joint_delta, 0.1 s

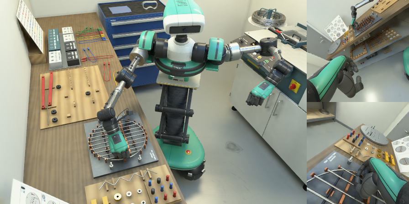R joints 83 11 -34 28 62 -71 -27, 721 -144 29, -14 17 -98, 83 55 -2, 0, tips 18 38 106, 19 53 108, 7 44 67, -10 41 59, -21 40 54. L joints 74 112 -55 112 129 -71 -46, 371 421 163, 1 0 -100, -68 73 -1, 5, tips 18 -32 106, 18 -61 108, 6 -44 74, -10 -41 66, -22 -39 59. Torso joints 219. Base. Camera 1446 130 965, -76 -16 -63, -22 98 1

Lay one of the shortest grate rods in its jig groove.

R499499500498499503498500t500502499i500498498m500500500r500500501l501500500 L500500500500500500500501t500501500i500501500m500500500r500500500l500500499 B500500500
